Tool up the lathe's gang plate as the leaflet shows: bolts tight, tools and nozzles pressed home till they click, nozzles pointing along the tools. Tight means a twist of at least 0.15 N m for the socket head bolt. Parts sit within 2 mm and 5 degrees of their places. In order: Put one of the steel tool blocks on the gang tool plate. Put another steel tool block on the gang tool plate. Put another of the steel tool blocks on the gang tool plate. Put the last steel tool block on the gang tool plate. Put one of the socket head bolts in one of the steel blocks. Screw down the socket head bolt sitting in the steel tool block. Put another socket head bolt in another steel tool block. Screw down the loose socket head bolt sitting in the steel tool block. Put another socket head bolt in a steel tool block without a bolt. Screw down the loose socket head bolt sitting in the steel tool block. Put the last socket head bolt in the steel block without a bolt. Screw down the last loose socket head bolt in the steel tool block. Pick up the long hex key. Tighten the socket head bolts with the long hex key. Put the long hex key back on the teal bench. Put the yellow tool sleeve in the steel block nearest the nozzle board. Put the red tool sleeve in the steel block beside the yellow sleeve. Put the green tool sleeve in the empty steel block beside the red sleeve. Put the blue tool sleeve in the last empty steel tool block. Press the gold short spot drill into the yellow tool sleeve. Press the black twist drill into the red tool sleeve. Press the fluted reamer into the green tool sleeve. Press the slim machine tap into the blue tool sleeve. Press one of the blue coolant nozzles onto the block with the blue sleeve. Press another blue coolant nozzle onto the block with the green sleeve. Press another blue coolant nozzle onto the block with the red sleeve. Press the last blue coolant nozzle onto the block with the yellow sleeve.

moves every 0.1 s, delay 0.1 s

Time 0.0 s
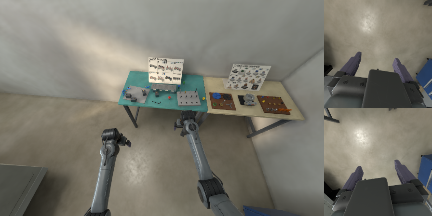C559 R541703318500600500600500491094e556650229 L434705291500600500600500490094e438659201 E506558

hold
R509499500503500500500
R522497501509501500500
R533496501513502499500
R537494501515502498500
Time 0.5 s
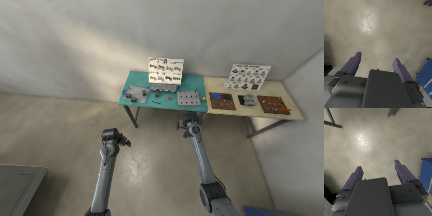C559 R548702318500600509599501490094e558652225 L434705291500600500600500490094e438659201 E506558

R533493501514501498500
R526493500510501498500
R525490499510501498500
R530486498512501497500
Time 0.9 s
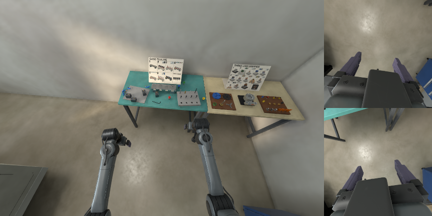C559 R561698319503596527599500488094e565656215 L434705291500600500600500490094e438659201 E506558

R530485496511500496500
R525486497510500496500
R526482496511500495500
R533475493513500493500
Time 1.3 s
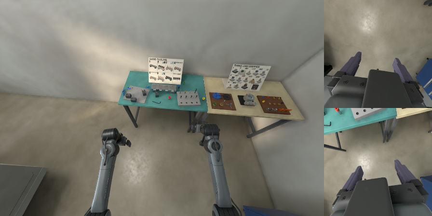C559 R574692317509590543599497487094e570658205 L434705291500600500600500490094e438659201 E506558

R532473492513499493500
R524478493511499494500
R513487496507500496500
R506495499
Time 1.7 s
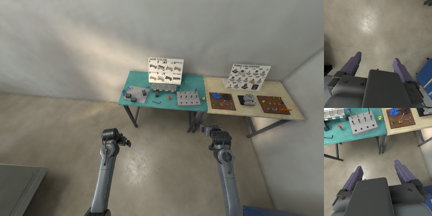C559 R586681314517579558599489487094e577658194 L434705290500600500600500490094e438659201 E506558

hold
hold
hold
B502501497
B509503490
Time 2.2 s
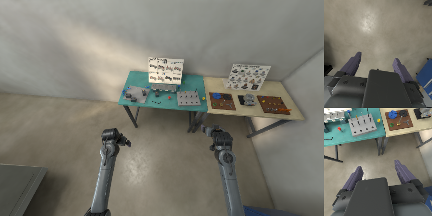C559 R587681314517579559598489486094e579658193 L434705291500600500600500490094e438659201 E506558

B519505480
B528507470
B536509461
B543511453
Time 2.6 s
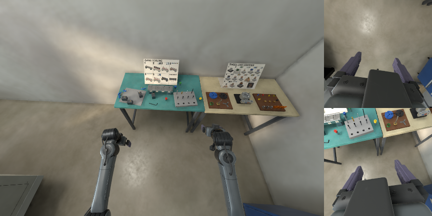C558 R582675322518579559598489486094e574652201 L430699299500600500599500490094e433654209 E506558

B550513446
B556514440
B560514436
B563514432
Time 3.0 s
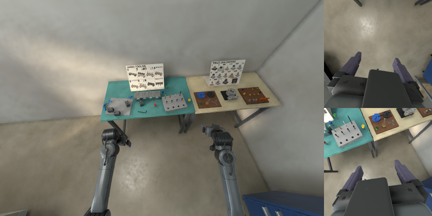C558 R584673322519579559598489484094e573650201 L431697303500600500599500488094e432652213 E506558

B565514430
B566515429
B565515430
B563514432
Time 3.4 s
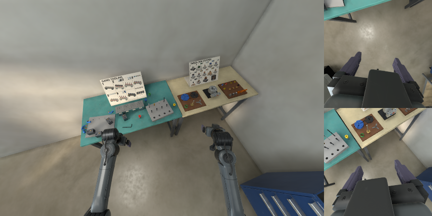C558 R586676319519579559598489483094e574653198 L433700301500600500599500487094e434655211 E506558

B559514436
B554513442
B548512448
B542510454
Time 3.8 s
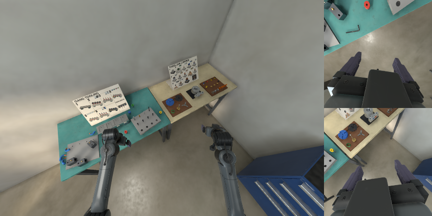C558 R586677323518579559598489484094e575654202 L433701303500600500599500488094e434655213 E506558

B534509462
B526507472
B517505482
B508502491
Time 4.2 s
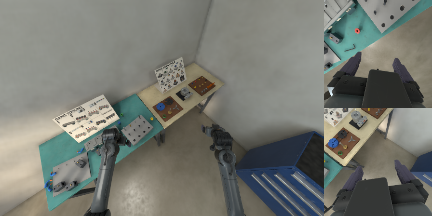C558 R584676321517579559598489486094e575653200 L431700299500600500599500490094e434655209 E506558

hold
hold
hold
hold
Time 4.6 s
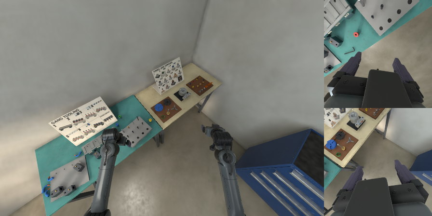C558 R583674320517579559598489487094e576651199 L431699296500600500600500491094e435653206 E506558

hold
R500501500 L500501500
R500507500e500507500 L500507500e500507500
R500515500e500515500 L500515500e500515500
R500521499e500520500 L500521499e500520500
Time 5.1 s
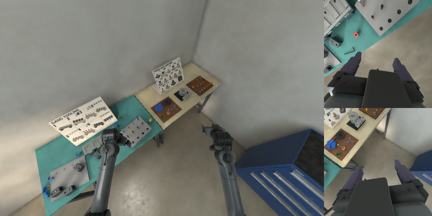C558 R583675320517579559598489487094e576652199 L431700296500600500600500491094e435654206 E506558

R500522500e500521499 L500522500e500521500
R500521500e500521500 L500521500e500521500
R500516500e500519501 L500515500e500519500
R500507500e500511501 L500507500e500511500
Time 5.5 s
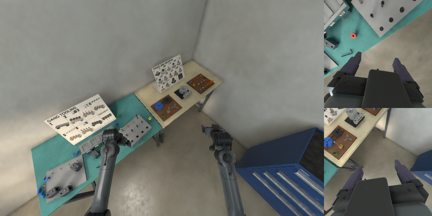C558 R582676321517579559598489486094e574652200 L430700298500600500600500490094e433654208 E506558

hold
hold
hold
hold
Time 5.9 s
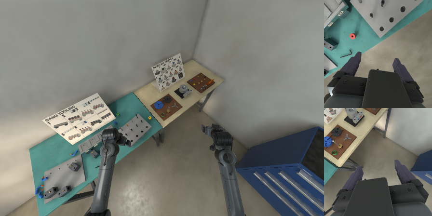C558 R582676320517579559598489487094e575653199 L430700295500600500600500491094e434655205 E506558

E501500
E513500
E538499
E571497
E602496
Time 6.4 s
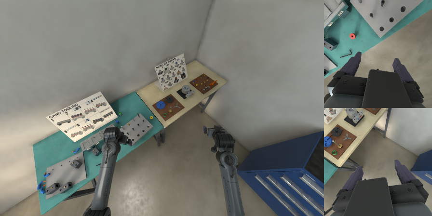C558 R585676317519579559598489484094e574653197 L432700297500600500599500488094e433655207 E509558

E627495
E642495
E647495
E640495
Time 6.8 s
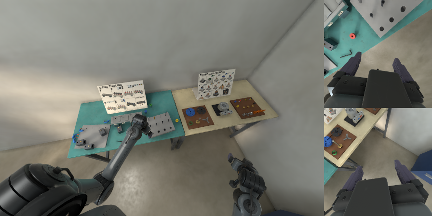C557 R611674271543579545581489442094e548651167 L465699321500600500584500446094e426653239 E538557

E622495
E595496
E560498
hold
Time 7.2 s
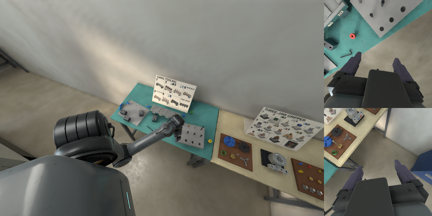C556 R615674199560579513535489407094e505652149 L522699322500600500539500408094e445653277 E570556

hold
hold
hold
hold
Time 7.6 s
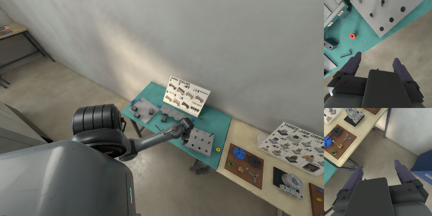C556 R610678182562579504521489403094e494655148 L535702317500600500525500403094e452657283 E576556

hold
L493505509501502501476
L484510520502504503500
L476514530503505505500
L472517536503506505500
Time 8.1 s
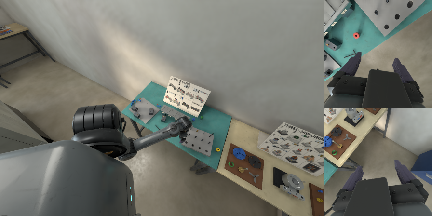C556 R610678182562579504521489403094e494655148 L531705323497600502521503402094e451657284 E576556

L470519539504507506500
L469519539504507506500
L468517539504507506500
L467516538503507505500
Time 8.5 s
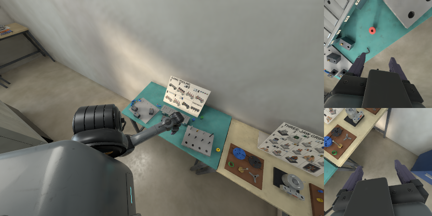C556 R610678182562579504521489403094e494655148 L517714340489599508510509401070e447656288 E576556

L465515537502507505500
L464513536502507506500
L464510535502507506500
L462509535501507505500
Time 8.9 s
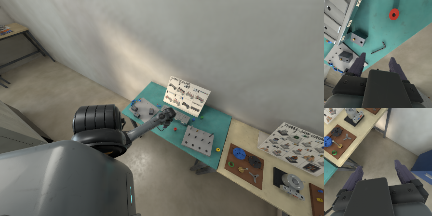C556 R610678182562579504521489403094e494655148 L501720356481597513498512401070e442655293 E576556

L461509534501507505500
L461508533501507505500
L460506533500507505500
L459504532500507505500
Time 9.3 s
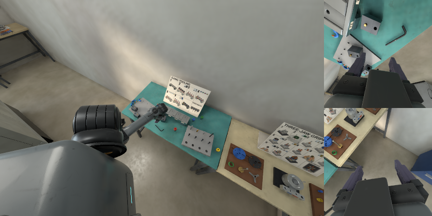C556 R610678182562579504521489403094e494655148 L484724371475596516486513402070e437653298 E576556

L458502530500507504500
L457501529499507504500
L457500529498507504500
L457498529498507503500
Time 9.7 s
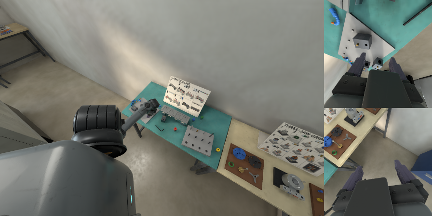C556 R610678182561579504521489403094e494655148 L465725384471594517475510404070e432651302 E576556

L457497527498507503500
L456496526498508502500
L455494525498508502500
L455492524498508502500
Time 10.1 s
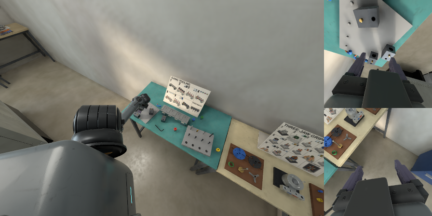C556 R610678182562579504521489403094e494655148 L445723396469594517463505407070e428648307 E576556

L456491523497508501500
L459492521497507500500
L471499515498505500500
L485507507499503501500
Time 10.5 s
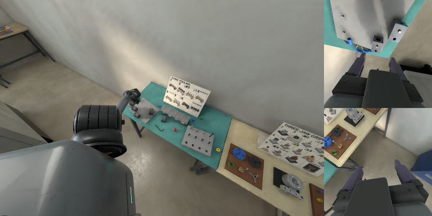C556 R610678182561579504521489403094e494655148 L426720406470594517453501412070e424644314 E576556

L494507503
L498503501
hold
hold
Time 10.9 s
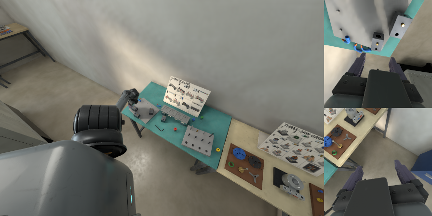C556 R610678182562579504521489403094e494655148 L424722407470594517452500412070e423642316 E576556

hold
hold
L499500500
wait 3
L503490498500500500524
L507478496
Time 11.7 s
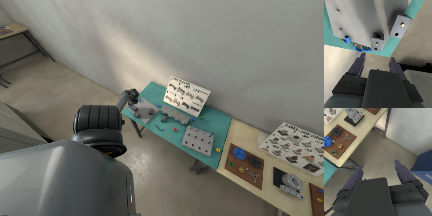C556 R610678182562579504521489403094e494655148 L424723407470594517452500412070e423642316 E576556

L509468495
L510464494
L509470495
L506480496
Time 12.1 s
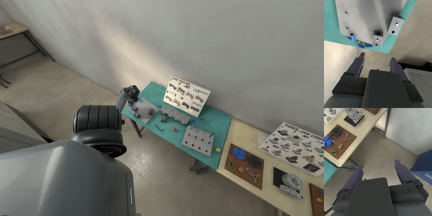C556 R610678182562579504521489403094e494655148 L427709405470594517451500413081e425645312 E576556

L503490498
L501496500
hold
hold
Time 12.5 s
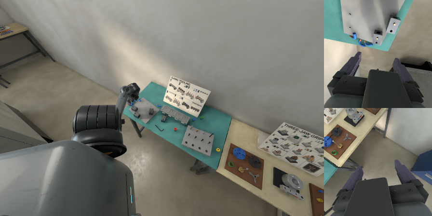C556 R610678182562579504521489403094e494655148 L429704404470594517452500412094e428647310 E576556

hold
L511505498497509499476
L523509497493518497500
L532513496491523496500
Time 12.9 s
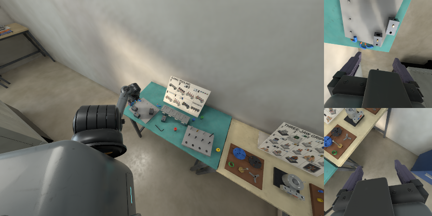C556 R610678182561579504521489403094e494655148 L432705403472595516443498418094e428647311 E576556

L536514495490527496500e520503507
L537515494490529496500e520502508
L538516494490529495500e518499511
L538515494491529495500
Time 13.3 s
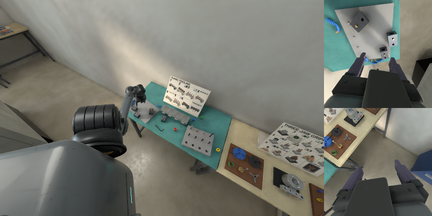C556 R610678182562579504521489403094e494655148 L448712401484598511415492449070e436648314 E576556

L538514495492529494500
L537515494493529494500
L535514494494527494500
L524515496495519495500
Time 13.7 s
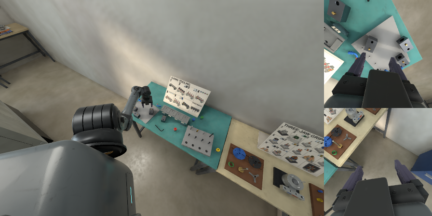C556 R610678182562579504521489403094e494655148 L465719399496600503400496492070e442646320 E576556

L512514499497509497500
L504510499499504499500
L502505499
L501502500
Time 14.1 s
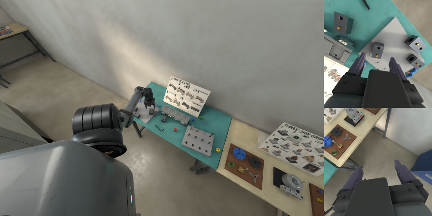C556 R610678182562579504521489403094e494655148 L470724398499600500400499507070e443644325 E576556

hold
L500500500
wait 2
L500508503500503499486
L499516506500505499500
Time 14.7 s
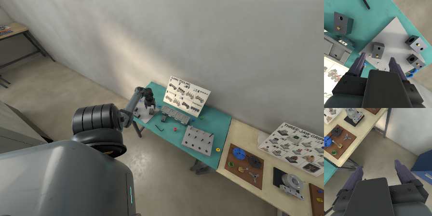C556 R610678182562579504521489403094e494655148 L471724398500600500400500507070e443644325 E576556

L498518505
L499517502500501500500
L500517500
L500516500
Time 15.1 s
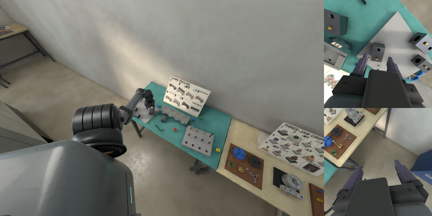C556 R610678182562579504521489403094e494655148 L470733400500600499401500511056e442641329 E576556

L500516501e505500501
L500516501
L501515499
L500511500
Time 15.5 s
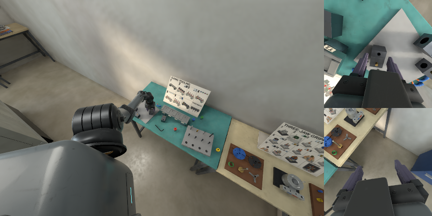C556 R610678182562579504521489403094e494655148 L470740400500600499401500511056e445641331 E576556

L500507500
L500504500
hold
hold
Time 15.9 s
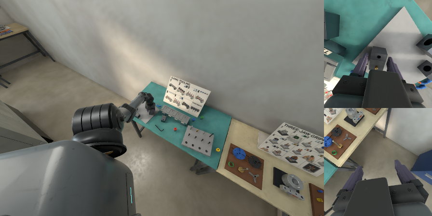C556 R610678182562579504521489403094e494655148 L470743400500600500401500511056e446640332 E576556

L500499500500501500460
L500500500500501500460
L500500500500500500460
hold
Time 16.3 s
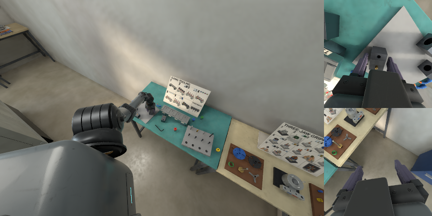C556 R610678182562579504521489403094e494655148 L470743400500600500401500512056e446640332 E576556

hold
L499500500500500500460
hold
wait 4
L500487500
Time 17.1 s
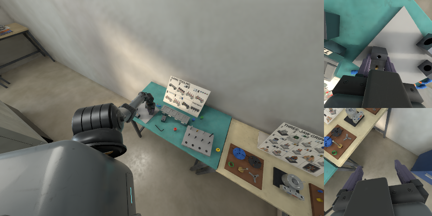C556 R610678182562579504521489403094e494655148 L470742400500600500401500512040e446640332 E576556

L501473500500499500500
L505466502501494500500
L509466503501489500500
L513476502501485500500e509508489
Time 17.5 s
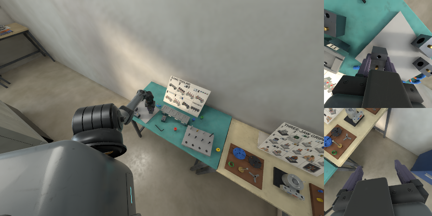C556 R610678182561579504521489403094e494655148 L471734400500600500400500508040e443642328 E576556

L515487502501483500500e513508490
L516494500501482500500
L516495501502481501500
L516495501502481501500
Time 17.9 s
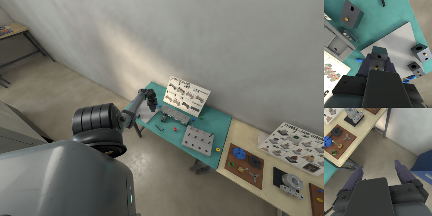C556 R610678182562579504521489403094e494655148 L476728400500600501402500482040e447645324 E576556

L516495500501482500500
L515495500501483500500
L515495500501483500500
L515496499501483499500
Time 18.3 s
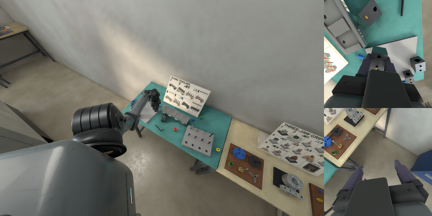C556 R610678182562579504521489403094e494655148 L483726399498600503410499456040e452647322 E576556

L515496499501483499500
L514496499501483500500
L516495499501482500500
L516495499501482500500
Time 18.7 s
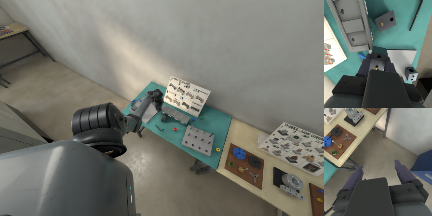C556 R610678182562579504521489403094e494655148 L490725399498600503425501433040e456648319 E576556

L516496498501482500500
L515496498501483499500
L515496498501484499500
L515496498501483500500
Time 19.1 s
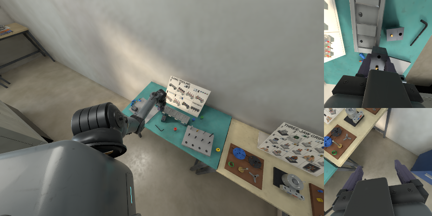C556 R610678182562579504521489403094e494655148 L497724398497600504447502415040e460649318 E576556

L516495498501482500500
L517495497501482499500
L517495497501482499500
L516494497500483499500
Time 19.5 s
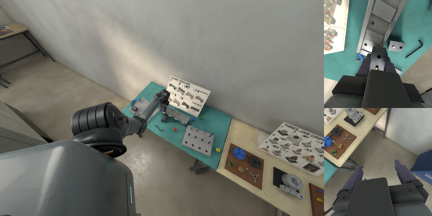C556 R610678182562579504521489403094e494655148 L503723396497600505472503404040e464649316 E576556

L515494497500484499500
L515494497501483499500
L516494496501482499500
L517494496500482499500
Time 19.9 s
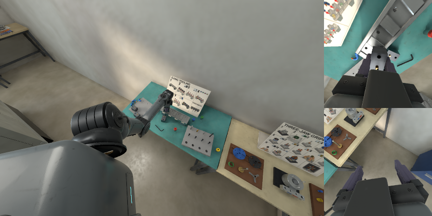C556 R610678182562579504521489403094e494655148 L510722395497600504498504400040e468649316 E576556

L517495496500482499500
L517494496500483499500
L516494495500483499500
L516494495500483499500
